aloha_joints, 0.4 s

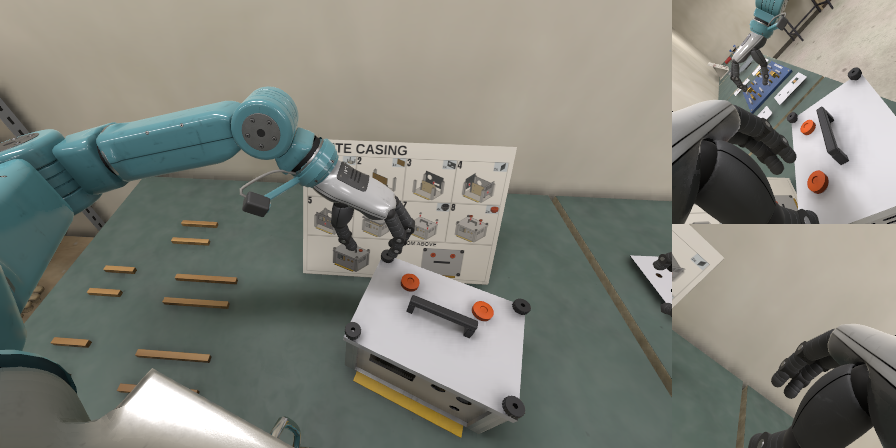R joints 43 79 -56 123 12 -34 71, 514 -320 1066, 50 9 -86, 85 15 50, 45, tips 15 17 124, 24 77 125, 6 77 125. L joints 71 53 -66 122 92 -55 -15, 393 93 1096, 4 -18 -98, -21 96 -18, 46, tips 15 -16 124, 24 -77 126, 6 -77 125. Torso joints 386. Base. Head 23 47. Camera 116 32 1441, 62 27 -73, 40 -92 0
[1.240, 0.929, -1.149, 2.128, 1.611, -0.966, -0.268, 0.48, 0.015, -0.016, 0.124, 0.024, -0.077, 0.126, 0.006, -0.077, 0.125, 0.753, 1.376, -0.977, 2.140, 0.204, -0.591, 1.241, 0.47, 0.015, 0.017, 0.124, 0.024, 0.077, 0.125, 0.006, 0.077, 0.125, 0.386, 0.000, 0.000, 0.000, 0.409, 0.824]

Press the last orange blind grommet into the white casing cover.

[1.082, 1.218, -0.997, 2.198, 1.945, -0.840, -0.611, 0.48, 0.015, -0.016, 0.124, 0.024, -0.077, 0.125, 0.006, -0.077, 0.125, 0.754, 1.374, -0.977, 2.138, 0.205, -0.592, 1.239, 0.47, 0.015, 0.016, 0.124, 0.024, 0.077, 0.125, 0.006, 0.078, 0.125, 0.386, 0.000, 0.000, 0.000, 0.408, 0.824]
